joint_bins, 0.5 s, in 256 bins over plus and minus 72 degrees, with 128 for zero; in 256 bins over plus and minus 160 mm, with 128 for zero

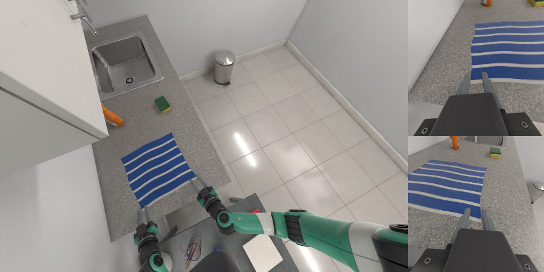R joints -54 -10 86 -58 -52 81, 321 -34 203, 83 1 -55, 1 -100 0, 26. L joints 12 -18 99 17 -32 -22, 349 235 204, 77 1 -64, 1 -100 0, 26. Torso joints 562. Base. Head -37 69. Camera 245 -33 943, 29 -22 -93, -60 -80 0

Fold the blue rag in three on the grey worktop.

133 133 123 138 129 120 83 136 133 116 153 128 95 83 128 128 128 128 128 128
